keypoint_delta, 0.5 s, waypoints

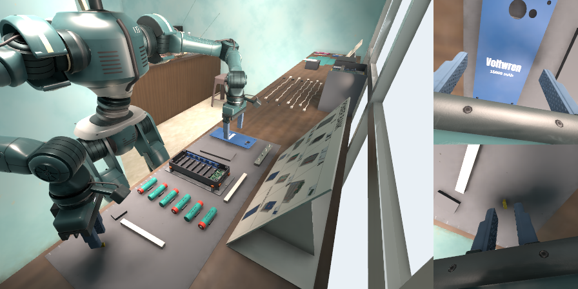R -256 419 273, 0 100 0, 21 0 -98, 24. L 75 419 753, 0 100 0, -55 0 -83, 100. Base. Camera 462, 1 54 84, 100 -2 0

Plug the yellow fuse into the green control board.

R499525500499500500499500500 L500500500 B500500500
